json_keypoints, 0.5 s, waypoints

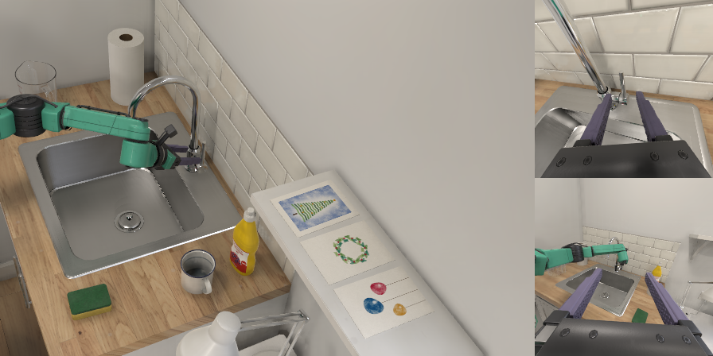R 317 12 1279, 39 92 -7, 92 -38 4, 80. L 576 596 1048, 37 77 -52, 88 -46 -6, 44. Camera 1007 -628 2261, -12 71 -70, 95 29 13
{"right": {"points": [271.0, -97.9, 1287.6, 271.2, 31.6, 1277.0, 363.4, -6.8, 1280.7]}, "left": {"points": [532.5, 503.4, 1110.7, 604.9, 581.1, 1046.1, 547.9, 610.8, 1050.1]}}

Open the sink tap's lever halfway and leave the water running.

{"right": {"points": [271.3, -97.8, 1287.4, 271.5, 31.8, 1276.9, 363.7, -6.6, 1280.7]}, "left": {"points": [554.7, 551.7, 1108.0, 627.0, 629.3, 1043.4, 570.1, 659.0, 1047.5]}}
